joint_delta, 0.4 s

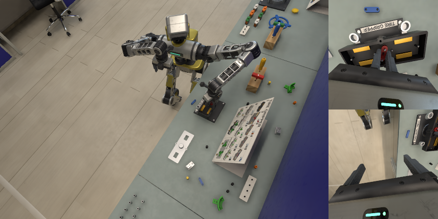R joints 122 3 -71 76 -61 115 -95, 340 36 304, 0 0 -100, 0 100 0, 110. L joints -7 122 8 119 -56 76 -95, 329 331 100, -6 -9 -99, -84 55 0, 14. Torso joints 304. Base. Camera 1014 481 1316, -38 -30 -88, -41 90 -13

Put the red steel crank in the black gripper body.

L497497497502495495501486 B500500500
